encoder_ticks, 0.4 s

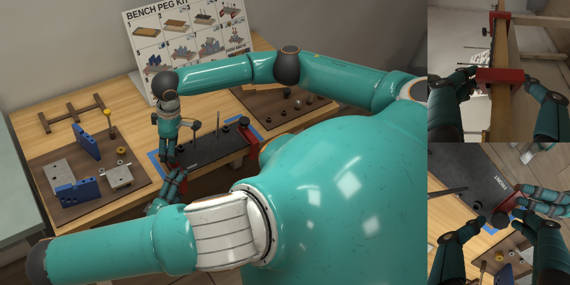R joints 92 10 -71 67 76 -88 -64, 459 115 64, 0 -1 -100, -76 65 -1, 44, tips 0 -31 146, 12 30 146, -12 30 147. L joints 50 60 -98 96 -117 -52 168, 397 123 -9, 53 -85 -1, -1 0 -100, 70, tips 0 46 145, 12 -42 147, -12 -41 147. Torso joints 462. Base. Camera -203 425 934, 54 -37 -75, -53 -85 3
3096,2158,1239,2812,2909,1046,1317,44,0,-31,146,12,30,146,-12,30,147,2617,2734,928,3138,718,1459,3965,70,0,46,145,12,-42,147,-12,-41,147,462,0,0,2048

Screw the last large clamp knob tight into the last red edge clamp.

3111,2160,1215,2810,2931,1063,740,44,0,-31,145,12,30,147,-12,30,147,2617,2735,928,3140,719,1459,3964,55,0,20,142,12,-26,145,-12,-25,145,462,0,0,2048
